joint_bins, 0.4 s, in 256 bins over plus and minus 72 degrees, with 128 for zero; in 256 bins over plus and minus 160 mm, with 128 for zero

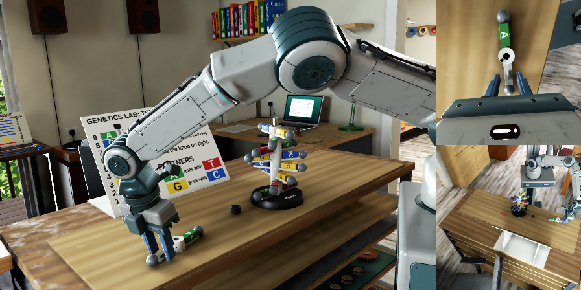R joints -51 64 -43 75 29 62 108, 605 229 28, -4 -26 -97, -99 17 0, 36. Torso joints 584. Camera 182 803 401, 43 -88 -22, -90 -43 -6

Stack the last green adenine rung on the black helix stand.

128 129 128 128 128 127 128 84 128
